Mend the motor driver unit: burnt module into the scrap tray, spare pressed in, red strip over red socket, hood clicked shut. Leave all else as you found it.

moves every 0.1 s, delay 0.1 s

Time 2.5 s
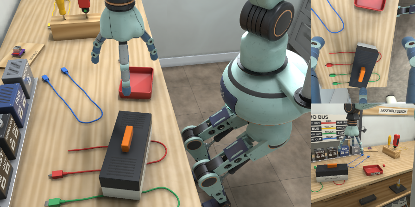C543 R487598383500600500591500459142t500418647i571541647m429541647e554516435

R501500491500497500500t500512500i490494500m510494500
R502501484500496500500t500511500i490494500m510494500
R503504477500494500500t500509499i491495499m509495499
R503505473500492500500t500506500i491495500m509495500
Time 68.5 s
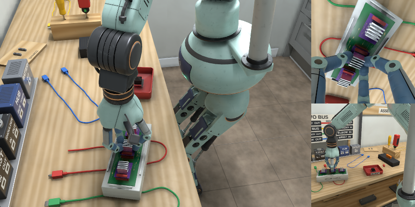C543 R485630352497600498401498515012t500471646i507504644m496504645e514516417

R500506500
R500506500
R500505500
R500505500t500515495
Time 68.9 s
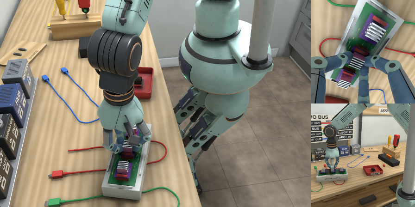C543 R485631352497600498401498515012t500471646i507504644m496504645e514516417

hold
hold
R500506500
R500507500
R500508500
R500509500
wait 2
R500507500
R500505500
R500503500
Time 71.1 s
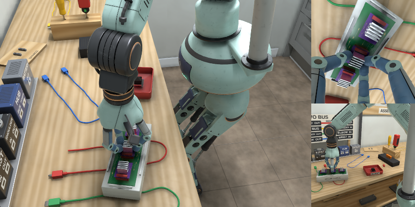C543 R485631352497600498401497515017t500468647i509505645m495505646e514516417

Rt500485500i520512502m476513501
Rt500491500i518511502m478511501
Rt500499500i512507501
Rt500507500m493503500
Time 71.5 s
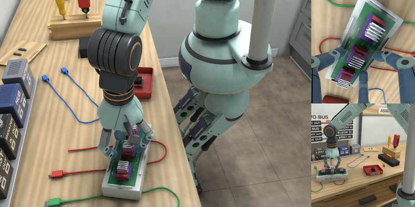C543 R485631352497600498401497515055t500456647i527516647m473516647e514516417

Rt500508500
hold
hold
R500489500
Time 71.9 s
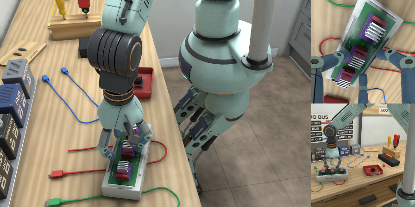C543 R485631352497600498401497515056t500464647i531518647m469518647e514516417

R500477501501501499500
R498469506501502498500
R495468513501504498500
R491477526501509498500
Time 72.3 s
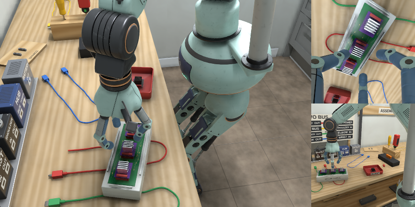C543 R484621354499600499401499517055t500464647i531518647m469518647e515513420

R487489538501512499500
R485496544500512500500
R486498544500513500500
R486498544501513500500
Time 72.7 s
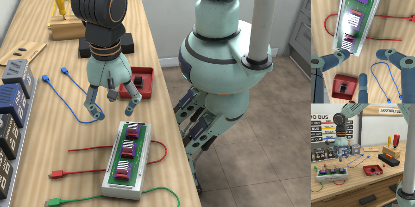C543 R479616370500600499406500533055t500464647i531518647m469518647e516506431

R486498543501513500500
R486498543501513500500
R485498543501513500500
R485498544500512500500
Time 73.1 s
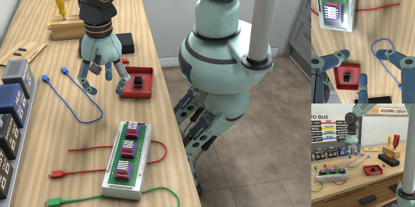C543 R473615390500600500414500552055t500464647i531518647m469518647e516500443

R485499544500512500500
R486499545501513500500
R488499546501513500500
R490500547501512500500
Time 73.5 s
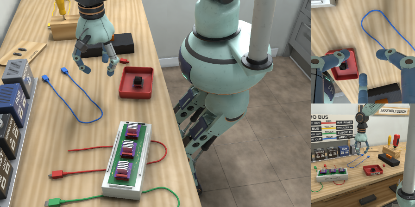C543 R466614409500600499426501567055t500464647i531518647m469518647e517497452

R493501546501512500500
R494503546501512500500
R495504547501512500500
R495504547501512500500
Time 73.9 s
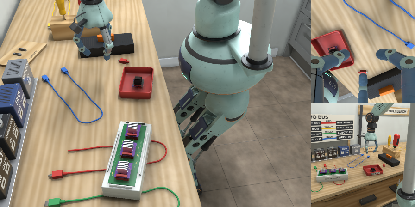C543 R463615430500600499439501580055t500464647i531518647m469518647e520495460

R495502546501512500500
R496502546501512500500
R496502546501512501500
R496502546501512501500
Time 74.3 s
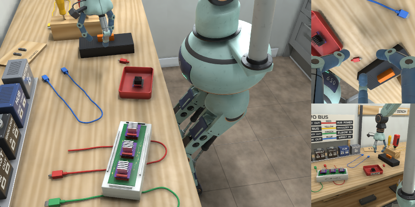C543 R461616450500600499455501589055t500464647i531518647m469518647e521493465

R496502546501512500500
R495503546501512500500
R495505545501511500500
R496510538501510500500
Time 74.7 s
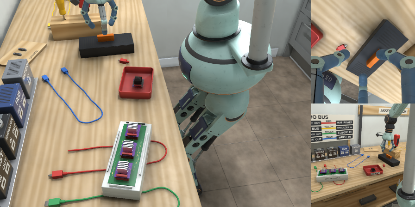C543 R460618470500600499472501596055t500464647i531518647m469518647e521493470

R497515530501508500500
R498518517501504500500
R499518506
R500511500
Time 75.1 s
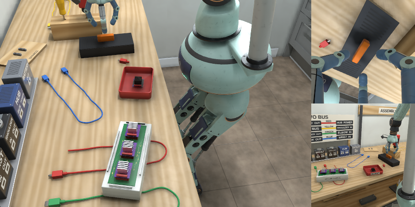C543 R459624481500600499481501598055t500464647i531518647m469518647e515495473

R500504499501500500500
R500500500
hold
R500500500t500505500i495497500m504497500
R500503500
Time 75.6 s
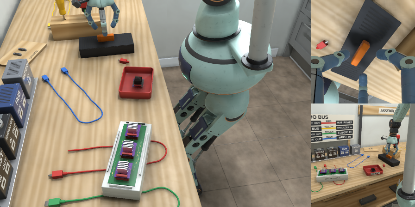C543 R459626481500600500481500598055t500464647i531518647m469518647e513496473

R500507501t500505500m504498500
R500511501t500504499i495497499m505497499
R500513501t500501500i499500500m501500500
R500513501m501500500
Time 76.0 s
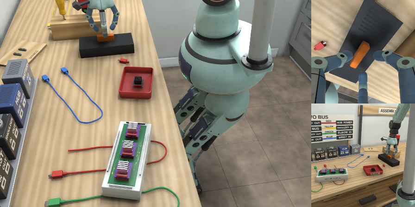C543 R459629481500600500481500598044t500470647i526515647m473515647e511497473

R501512501
R501510500
R500507500i501500500
R500504500
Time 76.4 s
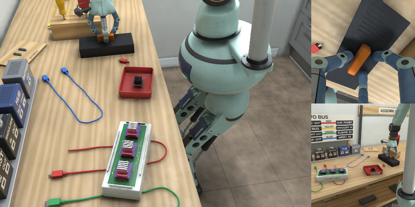C543 R459634481500600500481500598043t500470647i525515647m474515646e507499474

hold
hold
Rt500505500i496498500m504498500
hold
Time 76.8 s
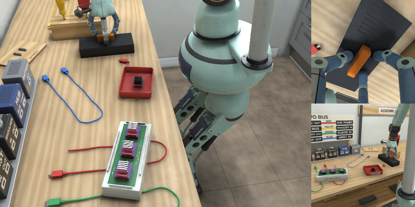C543 R459635481500600500481500598043t500470647i525515646m474515646e506500474

Rt500505500i496497500m504497500
Rt500506500i496497500m504497500
Ri496497500m504497500
Rt500506500i496498500m504498500
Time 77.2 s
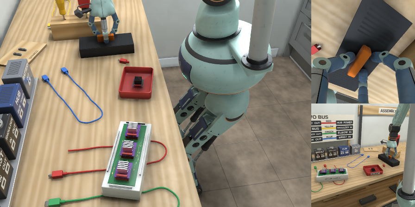C543 R459635481500600500481500598032t500476647i521512647m479512647e506500474

Rt500499500i496498500m504498500
Rt500498500i496498500m504498500
Ri496498500m504498500
Ri496498500m504498500
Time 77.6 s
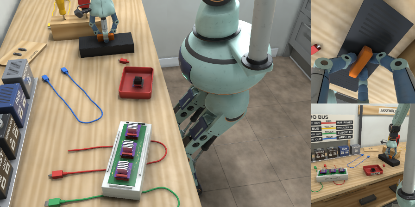C543 R459635481500600500481500598024t500477647i516509647m484509647e506500474

Ri496498500m504498500
Ri495497500m504497500
Ri495497500m505497500
Ri495497500m501500500
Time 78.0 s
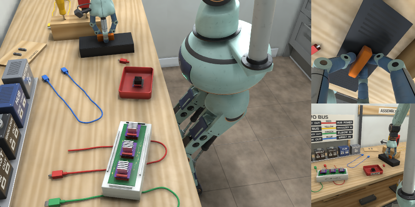C543 R459635482500600500481500598020t500476647i513508647m487507647e506500474

Ri494497499
Ri494496499m499500499
Ri494496499
hold
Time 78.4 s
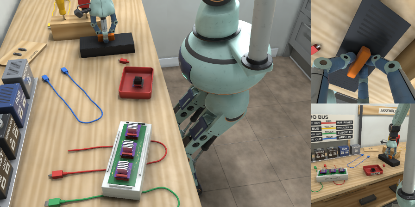C543 R459635482500600500481500598016t500476647i508505647m488507647e506500474

Rt500505498i496497497m504498498
Rt500509496i492495494m509495495
Rt500513495i487492491m514492493
Rm511493494
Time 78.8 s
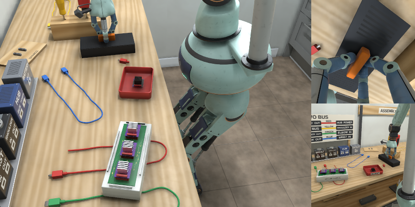C543 R459635481500600500481500598011t500477646i505505646m492505645e506500474

R500500500500501500500m509494495
Ri489491492
hold
hold
R500498500
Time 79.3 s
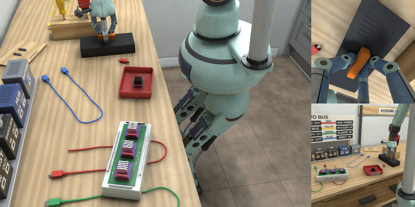C543 R459635481500600500482500598010t500478646i505505646m493505645e506500474

R500496500
R500493500
R500491500
R500490500
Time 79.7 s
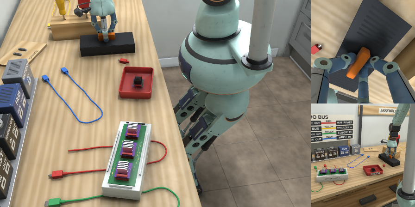C543 R459633481500600500482500598009t500478646i505505646m493505644e507499474

R500489500
R500491500
R500494500
hold
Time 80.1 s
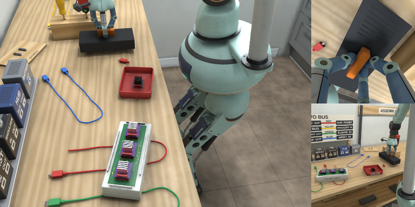C543 R459629481500600500482500598009t500478646i505505646m493505644e511497473

hold
hold
R500491498
R501482496
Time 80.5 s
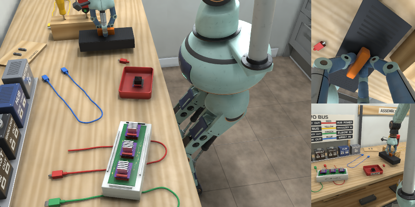C543 R459628481500600500482500598009t500478646i505505646m493505645e511497473

R502476491500498500500
R502475486500497500500
R503480477500494500500
R504486470500490499500i490491492m509494494
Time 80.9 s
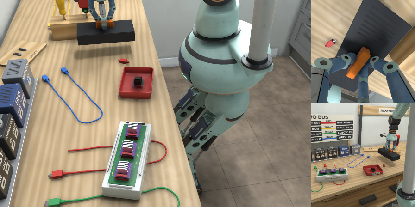C543 R459618476499600500479499598009t500478646i505505646m493505644e519494472

R504491466500488499500
R503494465499488500500
R504496464499488500500
R505496464499488500500
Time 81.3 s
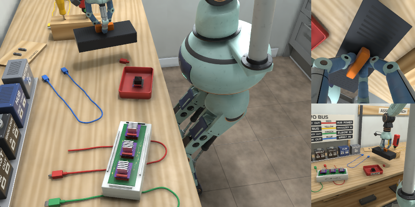C543 R461615461500600501462499592009t500477646i505505645m493505644e524492469

R505496464499487500500
R505497465499487500500
R505497464499487499500
R504496463499488499500t500512495i491491493
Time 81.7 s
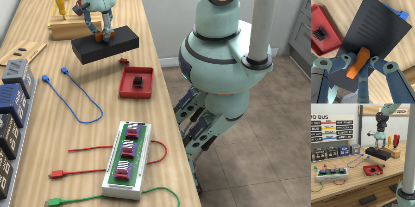C543 R463613446500600501445499583009t500477647i505504645m493505644e525492466

R504495463499488500500
R505496463500488500500
R505496463500487500500
R504496463499487500500
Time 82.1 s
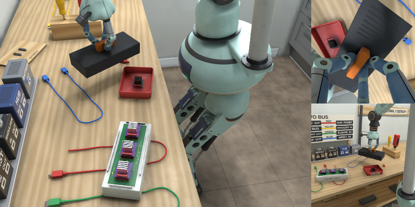C543 R466612429500600501430499572009t500477647i505504645m493505644e524493462

R505496463499488500500
R506497463499489499500
R506498464499489499500
R507499465499490499500
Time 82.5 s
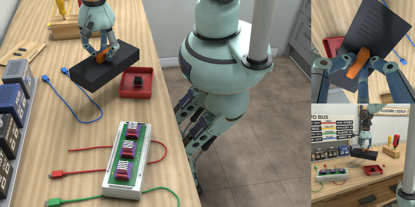C543 R468610413500600501418500558009t500477647i505504645m493505644e521494457

R509499465499491499500
R511499465499492500500
R512500465500492500500
R511501465500492499500
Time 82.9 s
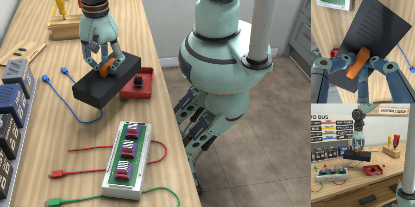C543 R472610398500600500411500546009t500477647i505504645m493505644e519497451

R510500465499492499500
R510499465499492499500
R510499466499493499500
R509500465499493499500
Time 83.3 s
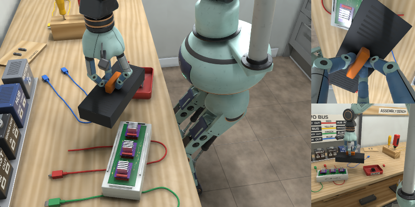C543 R476610382501600501406501535009t500477647i505504645m493505644e518500443

R510500465500492499500
R511500465500492500500i491492494
R511500464499492500500
R510501465499492499500
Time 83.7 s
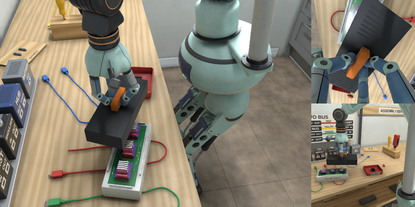C543 R481610367502600501403502524009t500477647i505504646m493505644e517504433

R510503465500492499500
R510506468500493499500
R507514478499495500500
R504521489499497500500
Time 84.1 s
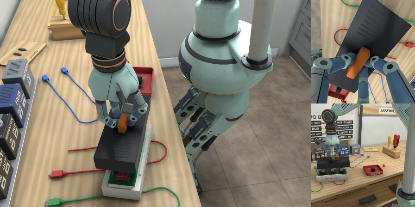C543 R485613353503600501401503513009t500477646i505505646m493505644e516510423

R502521496
R501517499
R500509500
hold
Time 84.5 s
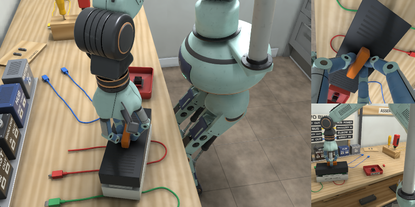C543 R486621351503600501401503511009t500477646i505505646m493505644e515514419

hold
hold
R500500501
R499502502499501499500
R499503501
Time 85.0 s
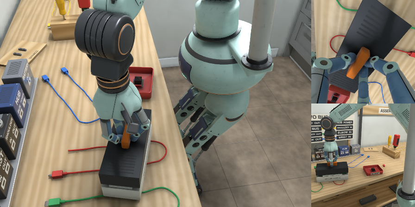C543 R486621351503600501401503511009t500477646i505505646m493505644e515515419

R499503500
R500503500
R500503500
R500503500
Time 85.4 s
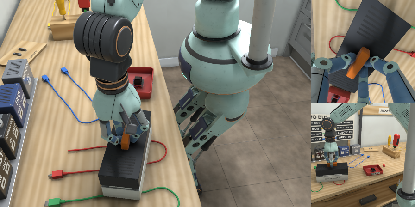C543 R486623351504600500401504512009t500477646i505505646m493505644e514515419

R500502500
R500502500
R500502500i492492494m509494494
R500502500
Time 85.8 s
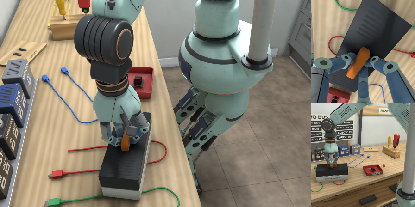C543 R486624351504600500401504512009t500477646i505505646m493505644e514515418

R500502500
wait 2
R500502501t500518491i486488489m515491489
R500503501t500522489i481486485m520488485
R500504501t500523488i480486484
R500504501m520488485
R500505501
R500506501
R500507501i478485482
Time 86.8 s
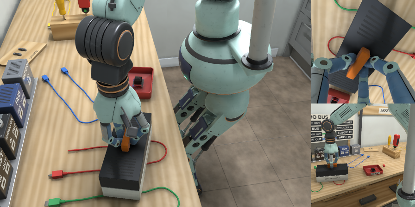C543 R486625351504600499401504512008t500478646i505504645m494505643e514516418

R500508501
R500508502
R499509502
Rt500521490
hold
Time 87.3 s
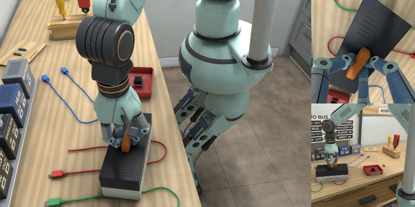C543 R486625351504600499401504512008t500478646i505504645m494504643e514516418

hold
R500507502
R499506501
R499504501
R499502501
R499501501
R499500501
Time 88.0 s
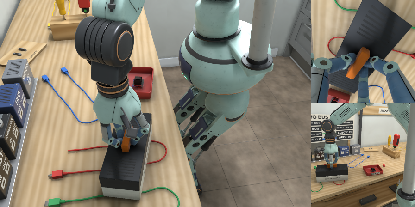C543 R486625351504600500401504512008t500478646i505504645m494504643e514516418

R499499501
R499498501
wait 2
R499499501t500511496i488492492m510494494
R499500501t500501500i499500500m501500500
Rt500498500i502501500m498501500
Rt500496500i503502500m497502500
R500501501t500490499i514508500m487507501
Rt500481499i524513501m479512502
